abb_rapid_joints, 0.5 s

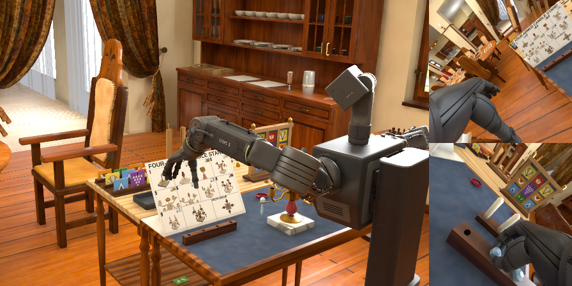R joints 89 95 -120 88 90 -22 2, 415 -576 83, 0 0 -100, 99 -13 0, 14, tips 13 25 104, 20 51 106, 6 52 106, -8 34 52, -17 33 48. L joints 52 126 -38 120 115 -58 6, 341 453 405, 0 0 -100, -100 0 0, 81, tips 13 10 103, 18 -89 104, 3 -90 105, -11 -90 102, -24 -88 86. Torso joints 762. Base. Camera -657 1361 918, 67 -69 -28, -71 -70 3
T_ROB_R: MoveAbsJ [89.5,94.8,-119.9,88.4,90.0,-22.5,1.7], vmax, fine, tool0;
T_ROB_R: g_MoveTo 14.3;
T_ROB_R: Set_thumb [13.1,24.6,104.2];
T_ROB_R: Set_index [20.4,51.3,105.6];
T_ROB_R: Set_middle [5.6,51.7,105.6];
T_ROB_R: Set_ring [-8.2,33.9,52.5];
T_ROB_R: Set_little [-17.4,32.8,47.6];
T_ROB_L: MoveAbsJ [51.6,126.3,-37.9,120.4,114.6,-58.0,6.3], vmax, fine, tool0;
T_ROB_L: g_MoveTo 80.6;
T_ROB_L: Set_thumb [12.6,10.4,103.3];
T_ROB_L: Set_index [17.7,-89.1,104.2];
T_ROB_L: Set_middle [3.4,-89.6,105.2];
T_ROB_L: Set_ring [-10.6,-90.1,102.1];
T_ROB_L: Set_little [-23.7,-87.9,85.7];
Set_torso [761.9];
Set_base [0.0,0.0,0.0];

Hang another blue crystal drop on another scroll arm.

T_ROB_R: MoveAbsJ [98.8,101.4,-112.0,95.5,85.5,-40.0,2.3], vmax, fine, tool0;
T_ROB_R: g_MoveTo 0.4;
T_ROB_R: Set_thumb [13.8,32.4,102.2];
T_ROB_R: Set_index [19.5,47.0,104.4];
T_ROB_R: Set_middle [5.4,47.5,104.0];
T_ROB_R: Set_ring [-8.2,33.9,49.6];
T_ROB_R: Set_little [-17.4,33.5,44.1];
T_ROB_L: MoveAbsJ [51.6,126.3,-37.9,120.3,114.7,-58.0,6.3], vmax, fine, tool0;
Set_base [0.0,-0.1,0.0];
